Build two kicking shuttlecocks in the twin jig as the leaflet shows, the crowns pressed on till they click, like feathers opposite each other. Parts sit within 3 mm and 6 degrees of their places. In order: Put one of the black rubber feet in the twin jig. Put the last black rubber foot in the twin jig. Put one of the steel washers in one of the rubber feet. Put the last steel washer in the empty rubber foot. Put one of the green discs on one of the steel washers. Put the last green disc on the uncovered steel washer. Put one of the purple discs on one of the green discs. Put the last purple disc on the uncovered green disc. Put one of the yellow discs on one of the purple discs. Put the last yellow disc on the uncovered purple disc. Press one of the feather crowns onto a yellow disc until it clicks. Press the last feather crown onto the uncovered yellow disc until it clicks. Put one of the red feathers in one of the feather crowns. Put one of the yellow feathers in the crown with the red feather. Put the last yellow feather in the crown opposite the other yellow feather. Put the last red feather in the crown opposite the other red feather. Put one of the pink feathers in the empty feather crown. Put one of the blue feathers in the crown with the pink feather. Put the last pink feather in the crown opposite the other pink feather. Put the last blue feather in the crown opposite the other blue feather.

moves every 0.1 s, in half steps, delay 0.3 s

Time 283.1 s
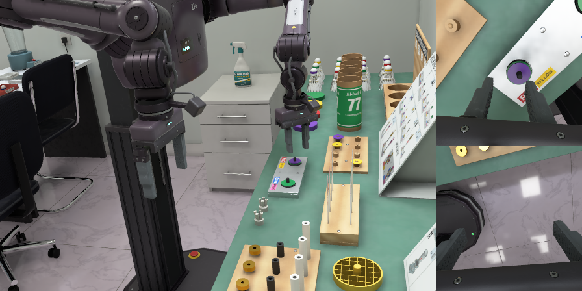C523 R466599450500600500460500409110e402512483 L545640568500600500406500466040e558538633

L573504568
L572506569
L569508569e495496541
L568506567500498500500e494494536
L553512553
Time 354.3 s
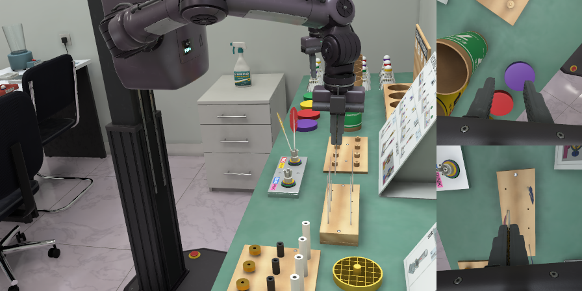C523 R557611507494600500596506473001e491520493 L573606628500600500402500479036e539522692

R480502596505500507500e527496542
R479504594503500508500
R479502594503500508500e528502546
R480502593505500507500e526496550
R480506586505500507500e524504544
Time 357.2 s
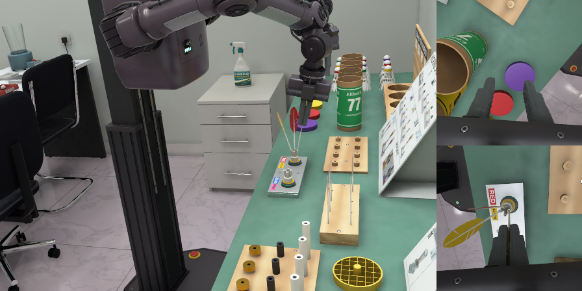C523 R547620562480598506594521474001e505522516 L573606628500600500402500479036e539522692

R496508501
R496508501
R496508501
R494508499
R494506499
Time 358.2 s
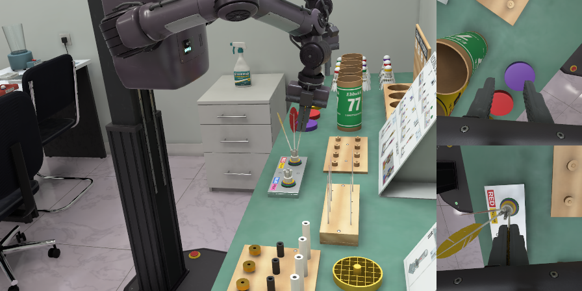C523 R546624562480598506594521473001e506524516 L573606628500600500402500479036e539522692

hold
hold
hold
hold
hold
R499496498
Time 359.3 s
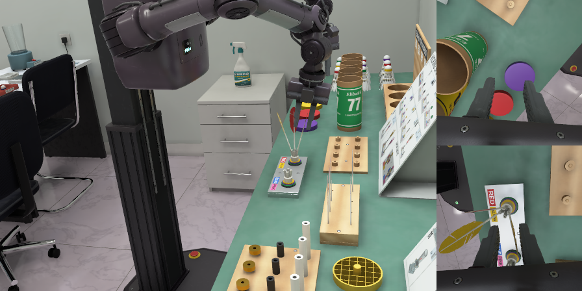C523 R547620562480598506594521473024e506523516 L573606628500600500402500479036e539522692

R501464416497500492500e467462467
R496486397498500494500e466482453
R492498393498500494500e467494450
R494506391497500492500e469506446
R495512393495500493500e471508452
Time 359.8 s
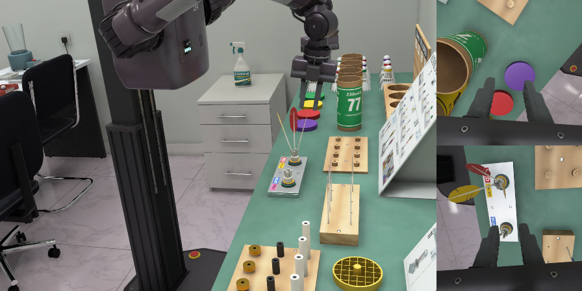C523 R549604548484599504595517473024e498509512 L573606628500600500402500479036e539522692

R494514399495500493500e473506463
R495512403497500492500e473506465
R493508401497500492500e473508465
R491506398497500492500e474512467
R490504394497500492500e472520464
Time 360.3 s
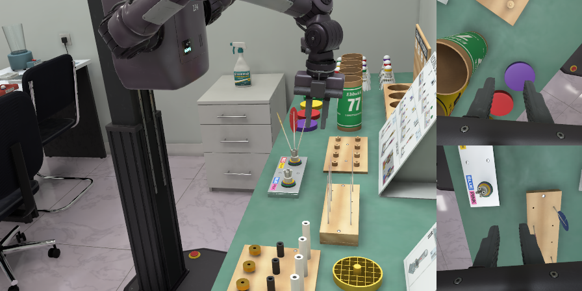C523 R548607518490599502596510473024e489509497 L573606628500600500402500479036e539522692

R493504394497500492500e474526464
R492506395495500493500
R493508404495500493500
R495516435e493530483
R497524468
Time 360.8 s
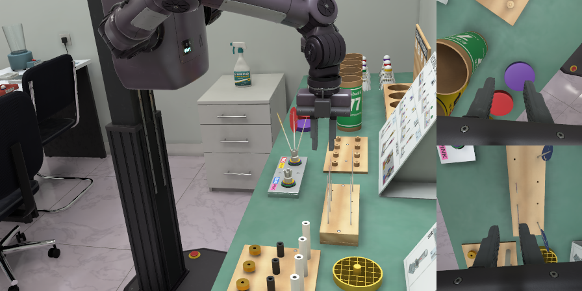C523 R547609489497600500596503473024e479513486 L573605628500600500402500479036e539522692

R499522488499500498500
R500510497
hold
hold
hold
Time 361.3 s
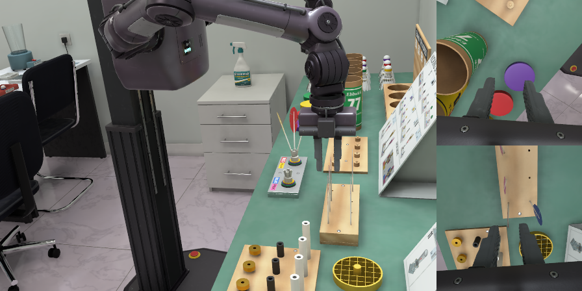C523 R547614476499600498596500473024e476519482 L573606628500600500402500479036e539522692

R497500500
hold
R497500502
R497500502
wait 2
R497522500e510524497
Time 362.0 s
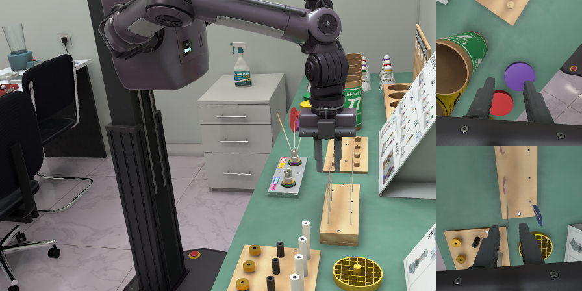C523 R547614476499600498596500473024e476519482 L573606628500600500402500479036e539522692

R497546500500502500500e513542493
R497560500
R499560498
R497548500e512538499
R496532501e509534499
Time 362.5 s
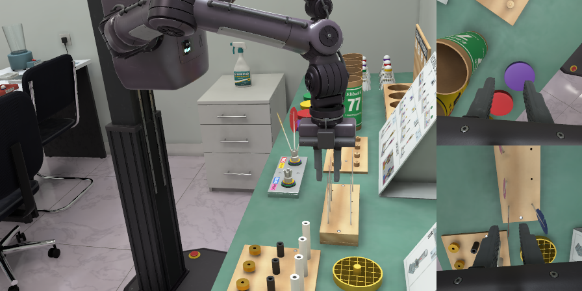C523 R547621476499600498596500472024e477523481 L573606628500600500402500479036e539522692

R496518501
R497510500
R498504501
R498500501
hold
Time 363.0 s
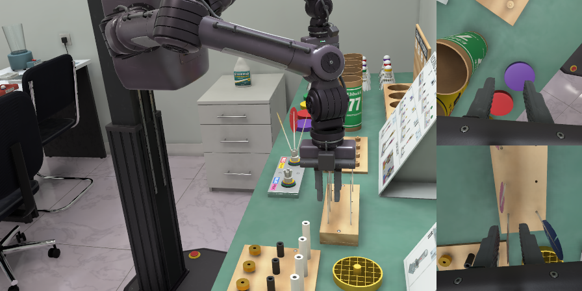C523 R546632476499600498596500472024e478531480 L573605628500600500402500479036e539522692

R498498501500500500476
hold
R497498500
hold
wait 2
R498494501
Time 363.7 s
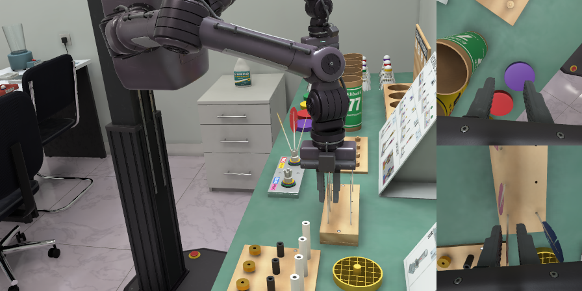C523 R547632476499600498596500472011e479532480 L573606628500600500402500479036e539522692

R498486501
R498470504
R499452506
R498446504
R496456501
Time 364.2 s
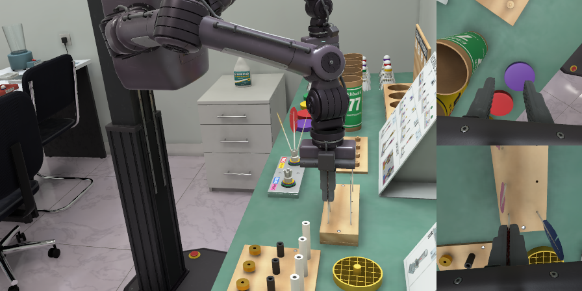C523 R546631476499600498596501472002e478531480 L573606628500600500402500479036e539522692

R497472500
R497488500
R497496500
hold
hold
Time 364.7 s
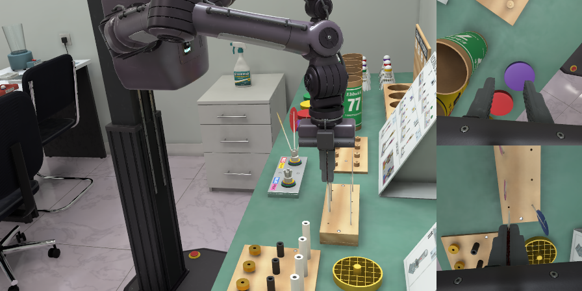C523 R546620477499600498596500472002e476526480 L573606628500600500402500479036e539522692

hold
hold
R498498501
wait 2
R498468504
R497438510
R494428529e497462510
R493436549500496500500e500452517
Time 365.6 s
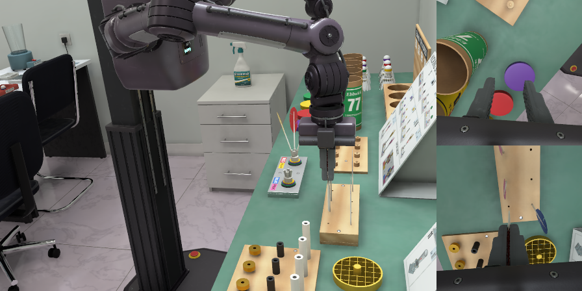C523 R546618477499600498596500472002e476526480 L573606628500600500402500479036e539522692

R495458555503472498500e498462514
R493484556505450494500
R490502571505442494500
R488510590505440494500
R488514600506440491500
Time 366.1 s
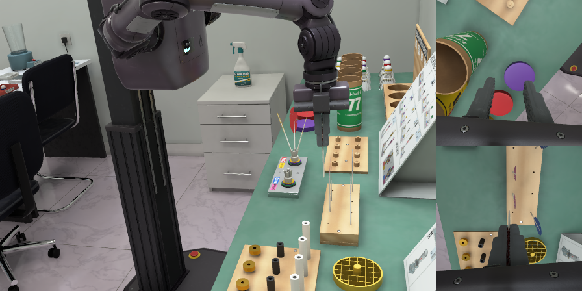C523 R546603488501600499599499487002e473516481 L573606628500600500402500479036e539522692

R487514603506440491500
R487512603507442493500
R486512601505442494500
R483514600505442494500
R483516600507442493500
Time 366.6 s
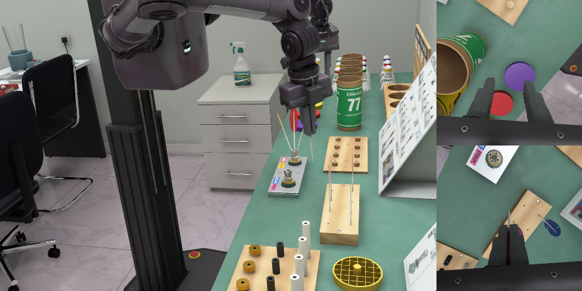C523 R543606514507600506590491543002e472515481 L573606628500600500402500479036e539522692

R483516600507442493500
R484514602504442492500
R488512590505448494500e542498534
R493514573505458494500e537502530
R497526547502476496500e531512522
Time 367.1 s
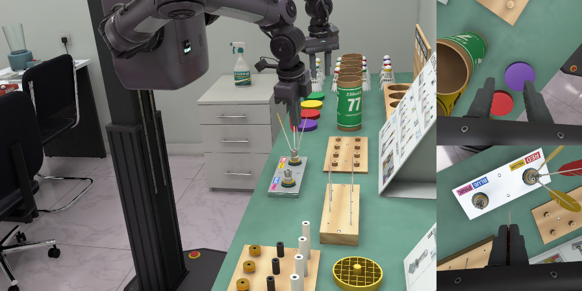C523 R539611542507599516552483584002e479516485 L573606628500600500402500479036e539522692

R499536523e525520514
R500526507502500499500e515516507
R498512504
hold
R497500500
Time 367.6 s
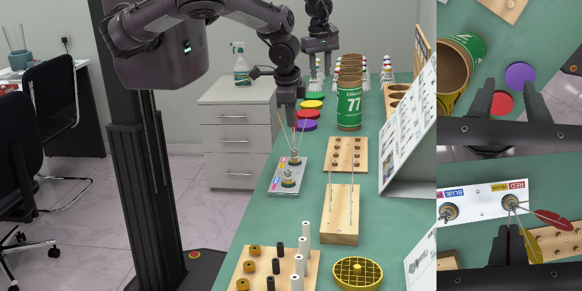C523 R539618557506598519527480594002e489518492 L573606628500600500402500479036e539522692

hold
hold
hold
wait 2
R498498497
hold
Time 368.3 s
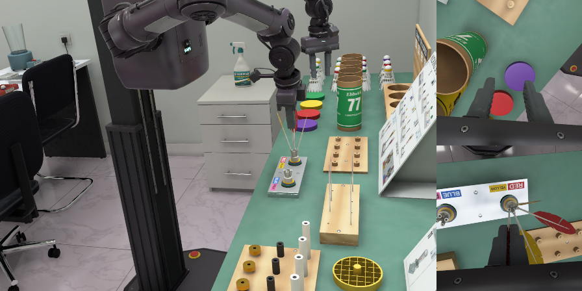C523 R539619557506598520528479594002e489519492 L573606628500600500402500479036e539522692

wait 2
R497500500
R500504500
R498506501
R497504502
R497504502
R498504501
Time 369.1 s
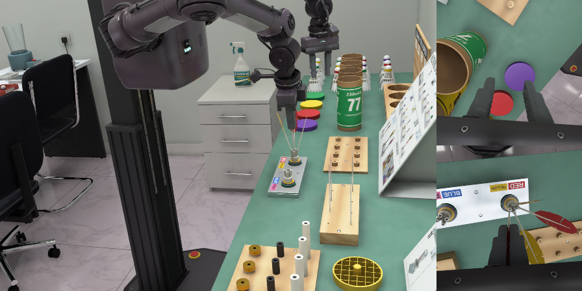C523 R539619557506598520528479594002e489519492 L573606628500600500402500479036e539522692

R497506500
R497498500
hold
hold
hold
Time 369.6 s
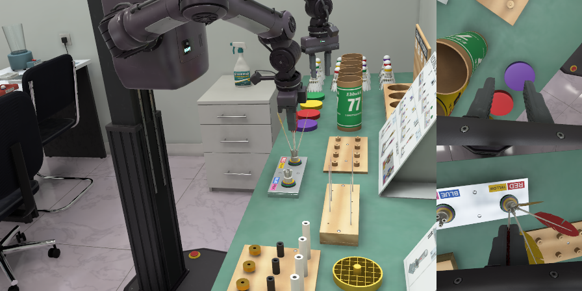C523 R539620558506598520528479594002e490520493 L573606628500600500402500479036e539522692

hold
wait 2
R496498498
R495498496
hold
R496502501
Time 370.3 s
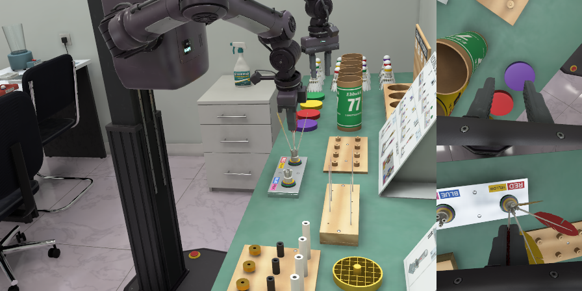C523 R539620558506598520528479594002e490520493 L573606628500600500402500479036e539522692

R496506501
R497508500
R500506500
R498506501
R498506501
